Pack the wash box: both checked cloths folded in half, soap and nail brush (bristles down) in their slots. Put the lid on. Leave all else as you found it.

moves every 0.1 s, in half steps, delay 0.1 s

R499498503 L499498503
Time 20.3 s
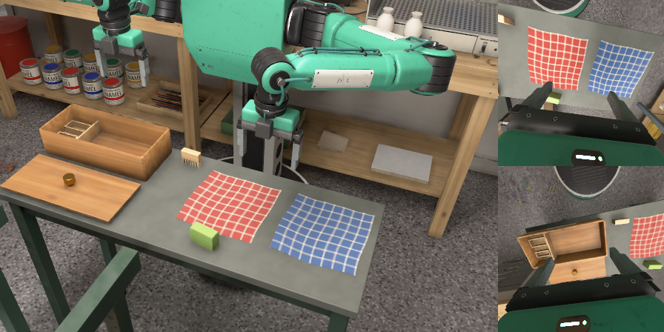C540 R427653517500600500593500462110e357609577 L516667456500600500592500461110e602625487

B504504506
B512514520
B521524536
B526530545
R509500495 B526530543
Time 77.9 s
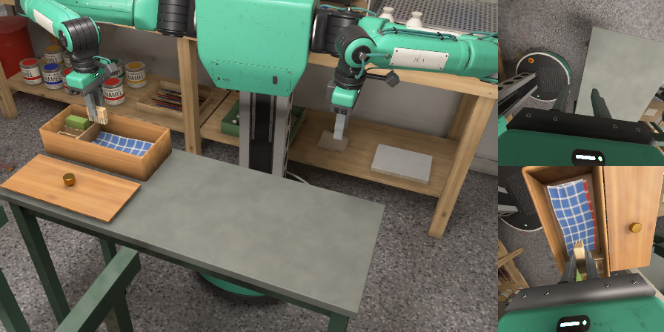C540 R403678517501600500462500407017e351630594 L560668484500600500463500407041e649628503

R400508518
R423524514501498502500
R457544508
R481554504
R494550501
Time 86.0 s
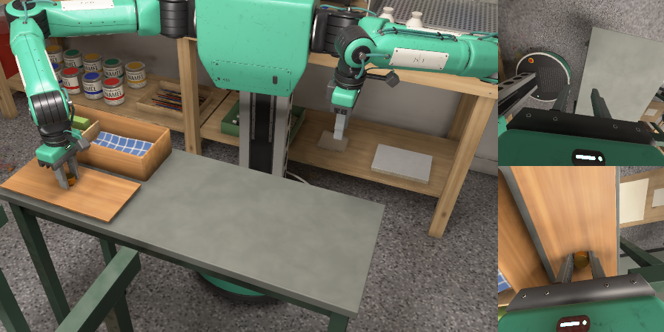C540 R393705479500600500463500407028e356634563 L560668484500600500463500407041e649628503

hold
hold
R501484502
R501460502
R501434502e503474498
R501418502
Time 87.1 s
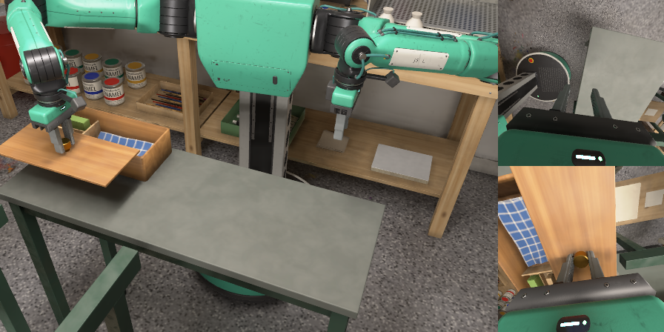C540 R395680484500600500463500407027e355626567 L560668484500600500463500407041e649628503

R533498583e490502547
R530500573
R524502555
R515500535
R507498517
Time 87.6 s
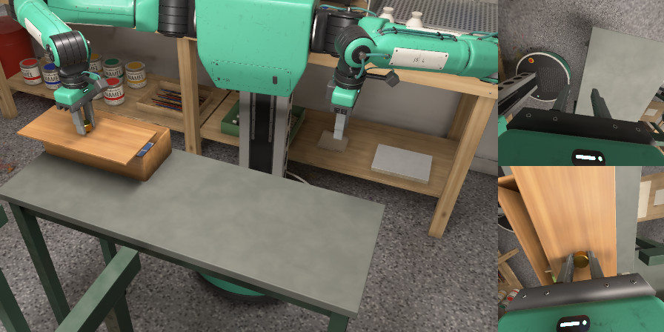C540 R403680502500600500463500407027e352628580 L560668484500600500463500407041e649628503

hold
hold
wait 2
R509498525
R517500546
R519500554
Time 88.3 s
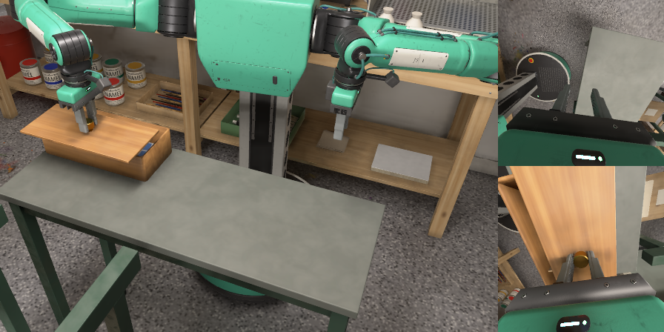C540 R404680505500600500463500407027e352628582 L560668484500600500463500407041e649628503

R520500551
R516504541
R511510528
R506512515
R501514506
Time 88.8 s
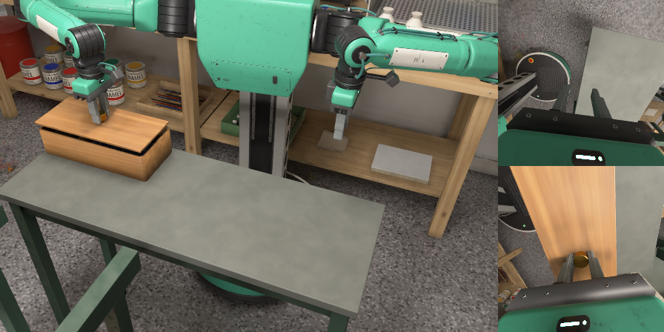C540 R408682516500600500463500407027e351631590 L560668484500600500463500407041e649628503

R501512502
R501510502
R501508502
R501506502
R501504502
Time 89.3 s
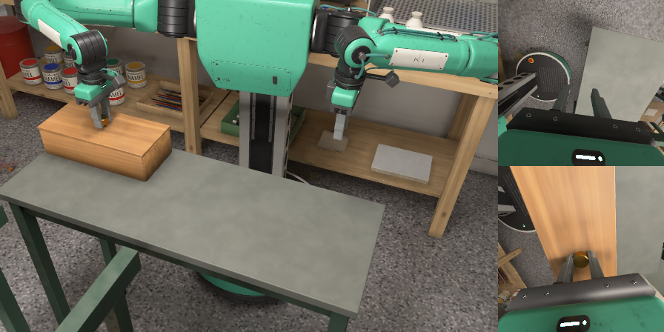C540 R408686517500600500463500407028e351632590 L560668484500600500463500407041e649628503

hold
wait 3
R501496502
hold
hold
hold
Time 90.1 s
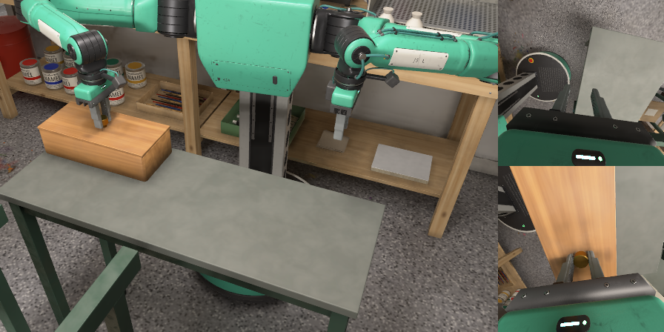C540 R408686517500600500463500407027e350633590 L560668484500600500463500407041e649628503

R501498502500500500525
hold
hold
hold
R501490502
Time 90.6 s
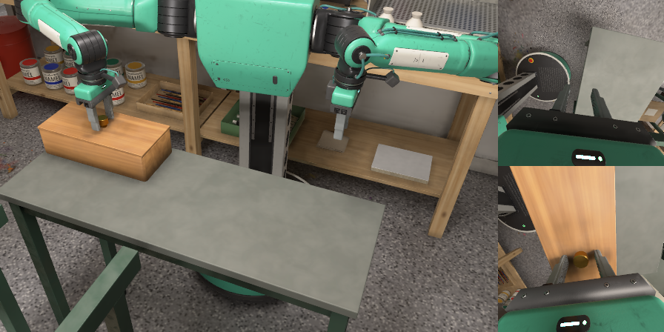C540 R408686517500600500463500407052e351633590 L560668484500600500463500407041e649628503

R501466502
R502442503
R504422511
R506414522
R510420538
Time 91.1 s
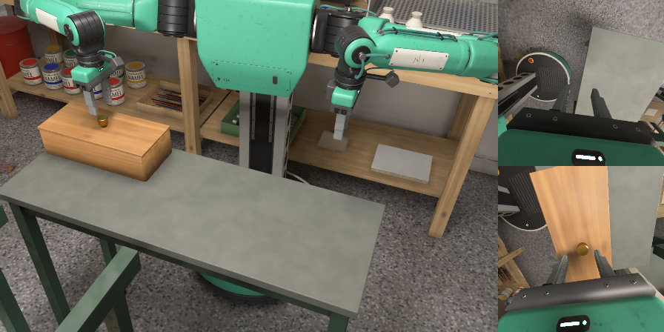C540 R409672518500600500463500407052e351630590 L560668484500600500463500407041e649628503

R512436546
R510456542
R506472531
R503488514
hold
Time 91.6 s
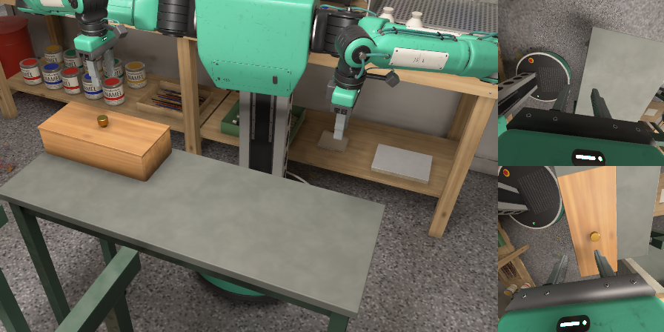C540 R411659528500600500463500407052e351628594 L560668484500600500463500407041e649628503

hold
R501498502
hold
hold
hold
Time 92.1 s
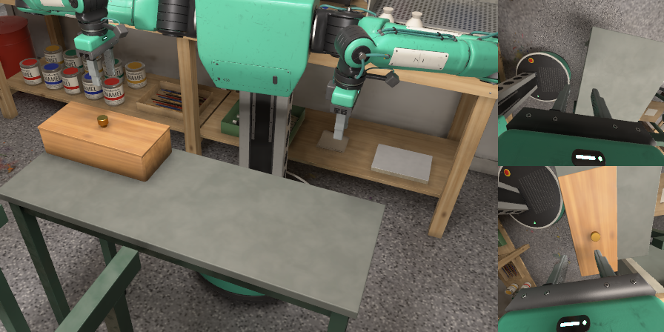C540 R411659528500600500463500407052e351628594 L560668484500600500463500407041e649628503

hold
hold
hold
hold
hold
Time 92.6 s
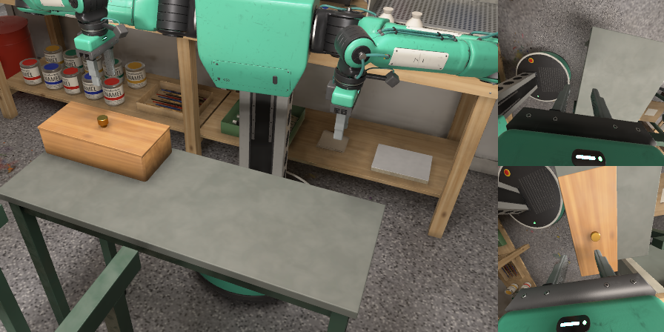C540 R411659528500600500463500407052e351628594 L560668484500600500463500407041e649628503

done
